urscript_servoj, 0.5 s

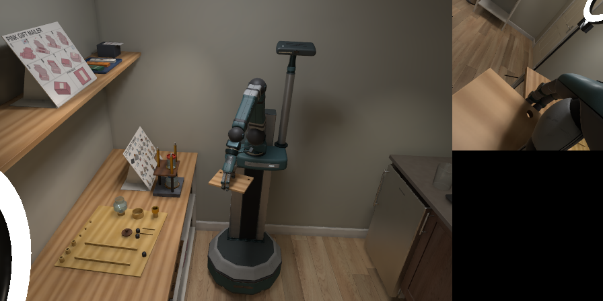R joints 16 8 113 22 2, 563 -130 364, 1 2 -100, 95 -31 1, 81, tips 15 -5 125, 23 92 125, 5 92 126. Torso joints 706. Base. Camera 1911 -86 1252, -88 -4 -47, -7 100 4
servoj([0.2849, 0.1321, 1.9796, 0.3796, 0.0423])
rq_move(39)
set_thumb([0.015, -0.005, 0.125])
set_index([0.023, 0.092, 0.125])
set_middle([0.005, 0.092, 0.126])
set_torso([0.706])
set_base([0.000, 0.000, 0.0000])

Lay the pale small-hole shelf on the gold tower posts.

servoj([0.2862, 0.1321, 1.9775, 0.3835, 0.0414])
rq_move(80)
set_thumb([0.015, 0.021, 0.127])
set_index([0.023, 0.077, 0.126])
set_middle([0.005, 0.076, 0.125])
set_base([-0.006, 0.000, -0.0260])
